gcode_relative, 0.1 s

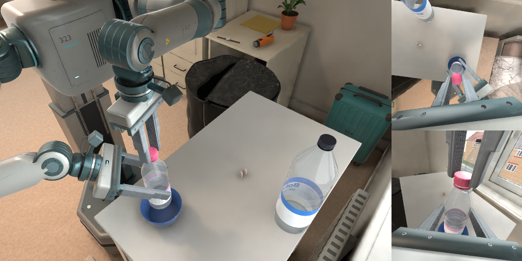R 604 -128 160, 55 67 -50, 77 -64 0, 76. L 592 -142 280, 0 0 -100, 28 -96 0, 31. Camera 946 -364 749, -48 51 -71, 74 67 -2

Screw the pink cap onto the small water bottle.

T1 G91 G1 X0.0 Y-0.6 Z-0.1 A0.0 B0.0 C0.0 S48.9
T2 G91 G1 X0.0 Y0.0 Z0.0 A0.0 B0.0 C0.0 S21.8
